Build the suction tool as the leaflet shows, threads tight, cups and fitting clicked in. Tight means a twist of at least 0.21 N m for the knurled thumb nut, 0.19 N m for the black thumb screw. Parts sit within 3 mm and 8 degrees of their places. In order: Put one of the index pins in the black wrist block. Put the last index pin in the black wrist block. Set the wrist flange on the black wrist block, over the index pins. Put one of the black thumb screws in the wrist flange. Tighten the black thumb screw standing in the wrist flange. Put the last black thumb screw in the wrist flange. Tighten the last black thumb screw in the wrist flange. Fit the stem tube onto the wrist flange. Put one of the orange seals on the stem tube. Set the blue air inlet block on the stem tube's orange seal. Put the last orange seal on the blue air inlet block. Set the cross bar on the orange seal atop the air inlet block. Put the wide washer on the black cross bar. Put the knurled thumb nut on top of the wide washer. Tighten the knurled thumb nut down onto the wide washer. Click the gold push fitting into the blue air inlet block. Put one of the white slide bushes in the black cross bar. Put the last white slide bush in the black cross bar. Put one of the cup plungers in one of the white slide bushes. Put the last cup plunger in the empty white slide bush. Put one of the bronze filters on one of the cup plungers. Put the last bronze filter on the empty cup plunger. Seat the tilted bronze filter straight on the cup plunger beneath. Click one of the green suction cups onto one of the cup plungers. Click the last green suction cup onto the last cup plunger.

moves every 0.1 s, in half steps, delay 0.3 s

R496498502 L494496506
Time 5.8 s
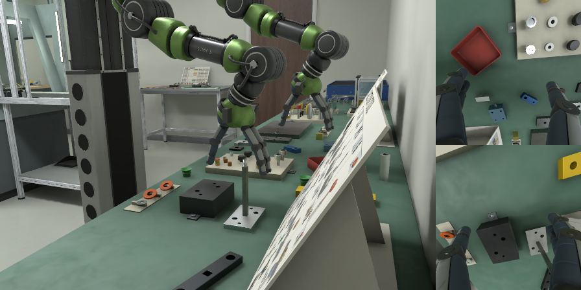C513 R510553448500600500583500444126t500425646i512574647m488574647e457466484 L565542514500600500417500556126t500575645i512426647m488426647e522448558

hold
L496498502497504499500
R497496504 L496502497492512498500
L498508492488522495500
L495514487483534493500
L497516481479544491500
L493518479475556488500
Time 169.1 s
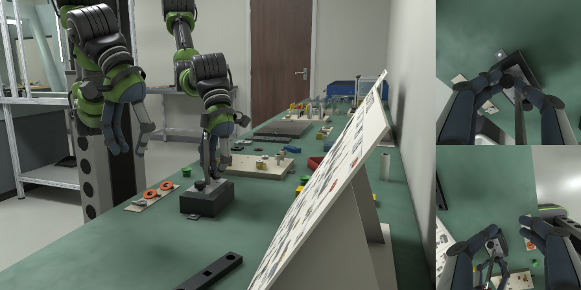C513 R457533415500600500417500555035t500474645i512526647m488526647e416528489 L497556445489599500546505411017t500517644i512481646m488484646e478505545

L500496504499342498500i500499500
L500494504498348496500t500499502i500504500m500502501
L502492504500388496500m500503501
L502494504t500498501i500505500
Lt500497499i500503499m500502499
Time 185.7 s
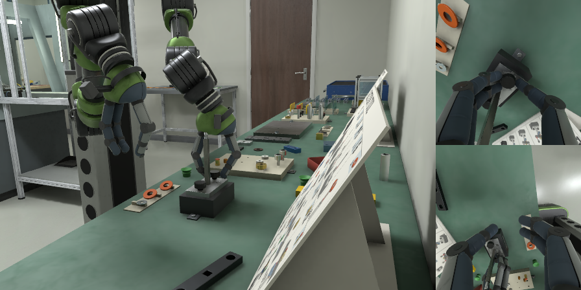C513 R458533414500600500417500555035t500474645i512526647m488526647e416528489 L497556445496599489599506513021t500521646i512481647m488483647e472494535

L502498504500632500500t500486494i500513495m500509496
L502496504499650498500t500485494i500514495m500509497
L502496504497658499500t500484493i500515494m500510496
L504496503497652499500t500487495i500512496m500508497
L505498502495612498500t500496499i500504499m500503499
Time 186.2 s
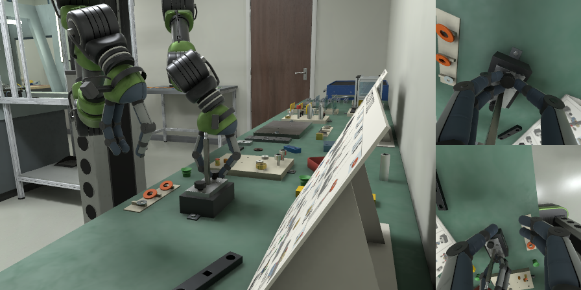C513 R458533414500600500417500555035t500474645i512526647m488526647e416528489 L497556445492599492597506479014t500516644i512483646m488488645e473500540

L506498503495558498500t500501500i500499500m500499500
L507498505497480499500t500502500i500498500m500498500
L506498506500416500500t500504500i500497500m500497500
L504498507500370500500
L501498506499350498500m500499499
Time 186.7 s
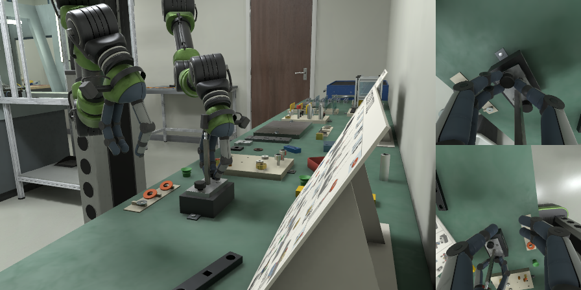C513 R457533415500600500417500555035t500474645i512526647m488526647e416528489 L497556445488599500547506412015t500517644i512482646m488487646e477505545

L500496504498342496500t500500499
L499494503498348496500t500499501i500504500m500499500
L501494502500388496500i500505500m500498501
L501496502500436496500t500499502i500505500m500498501
Lt500497501m500498501
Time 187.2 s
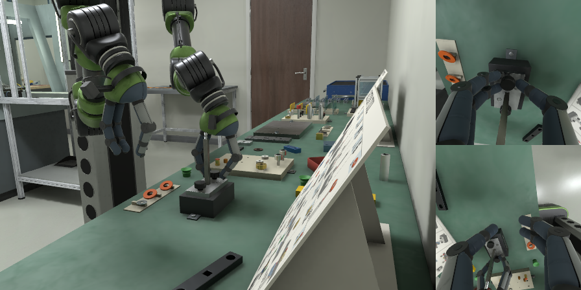C513 R458533415500600500417500555035t500474645i512526647m488526647e416528489 L497557446490599492594507468023t500521644i512479647m488483645e474502542

L499496503499500498500t500498499i500503499m500502500
L498498501500546500500t500491496i500509497m500508498
L500498500501594502500t500485493i500514495m500513496
L500498500500632500500t500490496i500510496m500508497
L500496500500650500500t500489496i500512496m500506498
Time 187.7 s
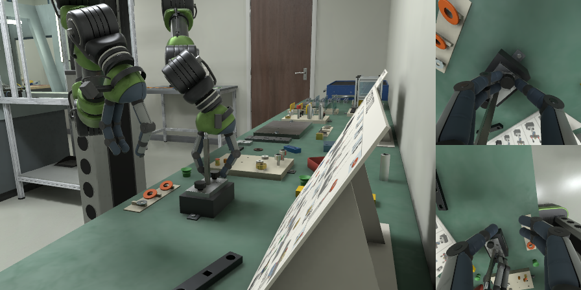C513 R458533415500600500417500555035t500474645i512526647m488526647e416528489 L498556445497599489599505516020t500519646i512482647m488481646e472494535

L500496500497656499500
L500496500496652497500t500491497i500509497m500505498
L502496499495612498500t500497499i500503499m500502499
L501496502495556498500t500501500i500499500m500499500
L502496504497478499500t500502500i500498500m500498500
